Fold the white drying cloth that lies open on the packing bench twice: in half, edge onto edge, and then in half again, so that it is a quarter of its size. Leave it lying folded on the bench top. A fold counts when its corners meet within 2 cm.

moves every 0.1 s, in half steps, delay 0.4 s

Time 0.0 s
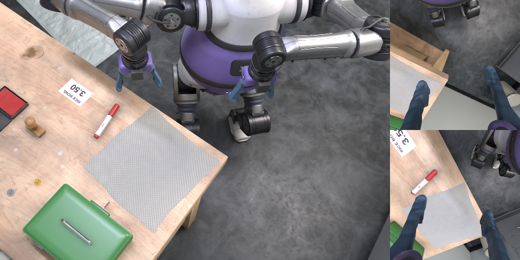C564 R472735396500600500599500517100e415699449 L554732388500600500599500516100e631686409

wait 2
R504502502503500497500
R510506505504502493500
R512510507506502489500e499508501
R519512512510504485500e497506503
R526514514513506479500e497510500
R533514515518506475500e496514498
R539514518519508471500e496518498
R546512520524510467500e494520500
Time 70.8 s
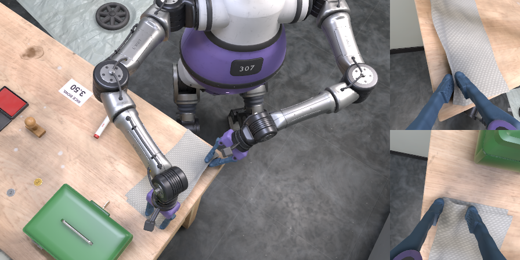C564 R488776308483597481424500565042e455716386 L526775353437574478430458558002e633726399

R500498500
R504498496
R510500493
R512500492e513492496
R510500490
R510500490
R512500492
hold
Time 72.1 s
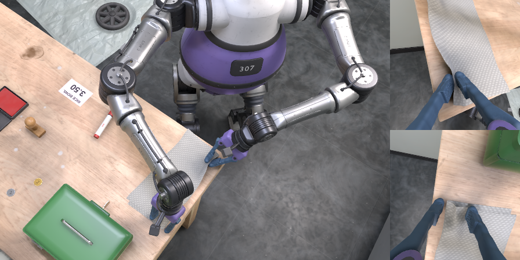C564 R491776305483597481424499565042e460715384 L526775353437574478430458558002e633726399

hold
hold
hold
hold
hold
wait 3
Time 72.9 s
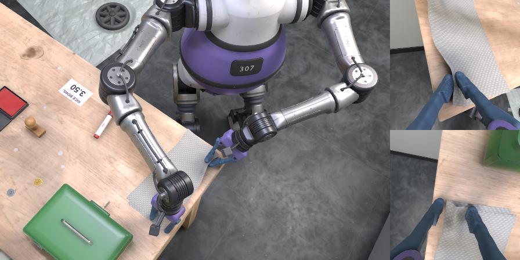C564 R491776305483597481424499565042e460716384 L526775353437574478430458558002e633726399

R500498500
R500496500500500500491
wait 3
R500500500500500500492
hold
R500500500500500500492
hold
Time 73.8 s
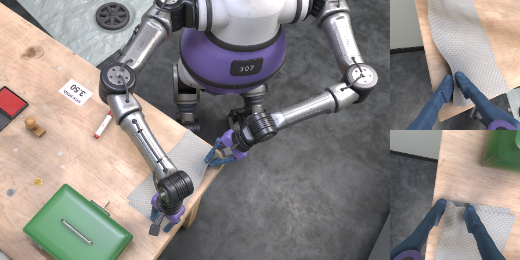C564 R491775305483597481424499565033e460715384 L526775353437574478430458558002e633726399

R499500501500500500492
R499502501
hold
R500502500500500500495
hold
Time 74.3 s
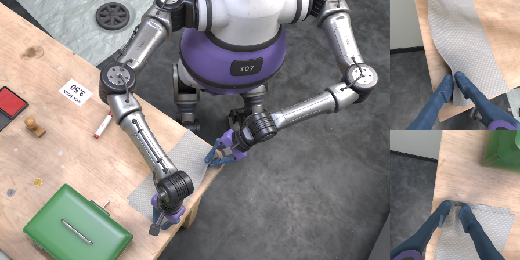C564 R491775305483597481424499565017e460715384 L526775353437574478430458558002e633726399

hold
hold
hold
hold
hold
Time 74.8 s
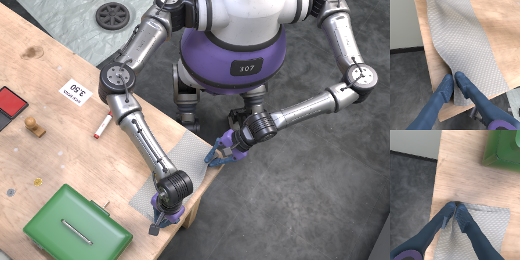C564 R491775305483597481424499565002e459715384 L526775353437574478430458558002e633726399

hold
hold
hold
hold
hold
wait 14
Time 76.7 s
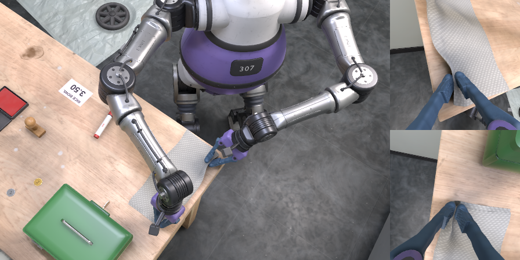C564 R491775305483597481424499565002e459715384 L526775353437574478430458558002e633726399

hold
hold
hold
hold
hold
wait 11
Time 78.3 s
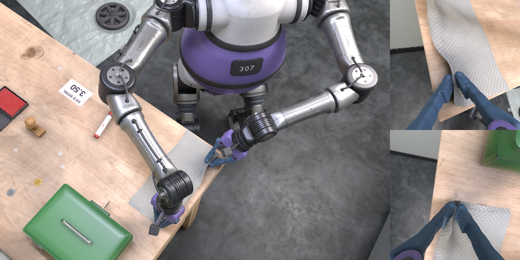C564 R491775305483597481424499565002e459715384 L526775353437574478430458558002e633726399

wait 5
R490492504500498500500 L493492507
R479482506 L485480514500502500500
R467472514499498499500 L477468519499502499500
R460464521 L472462523497500497500
R452458528 L467456529496500496500
R448452532 L462450533495500494500
R445448535501500501500 L458448537495500494500
R442444538 L455446540496500493500
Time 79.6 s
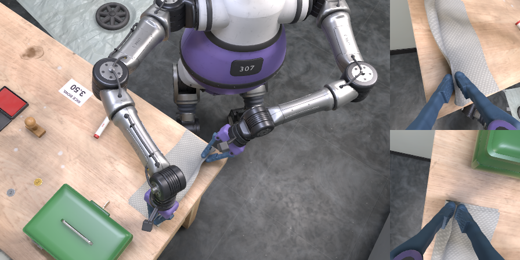C564 R486771308484597480423500564002e455714387 L522770356437574478430458558002e632723399

R444444539 L453444541496500493500
R443446542e456482544 L452444542495500494500
R443446545e459484544 L449446545495500494500
R443446545e462490544 L448446546493500493500
R446452539 L450452544495500491500
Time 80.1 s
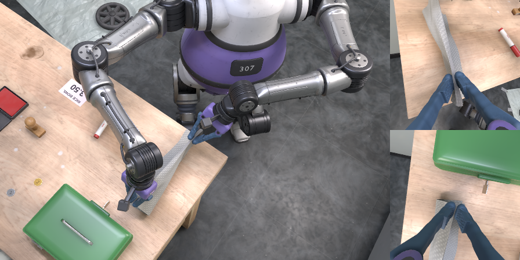C564 R471757317484597480423500563002e441710396 L511756366441577474428465560002e622711399

R454462532 L458460537496500493500
R472478520 L475478523
hold
hold
hold
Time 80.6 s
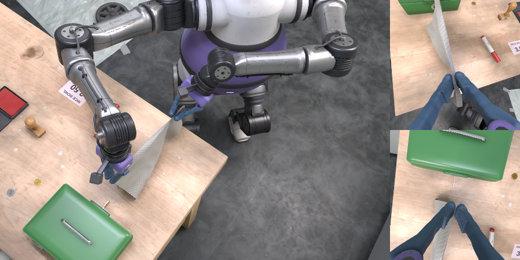C564 R457743329484597480423500563002e430707408 L497742377446579470426473562002e608699404

hold
hold
hold
hold
hold
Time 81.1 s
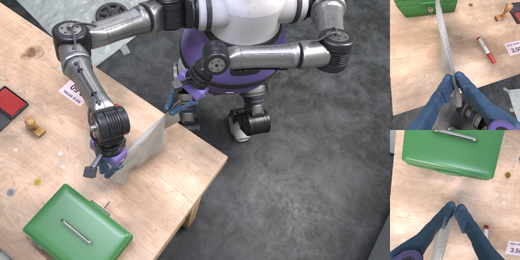C564 R454741331484597480423500563002e428707411 L495740379447579469426474562002e604696405

hold
hold
hold
hold
hold
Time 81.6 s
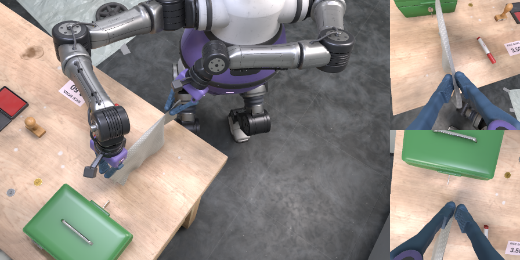C564 R454741331484597480423500563002e428707411 L495740379447579469426474562002e604696405

hold
hold
hold
hold
hold
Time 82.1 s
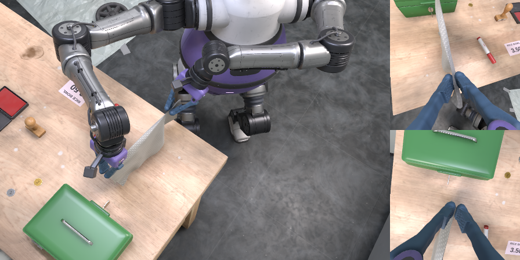C564 R454741331484597480423500564002e428707411 L495740379447579469426474562002e604696405

hold
hold
hold
hold
hold
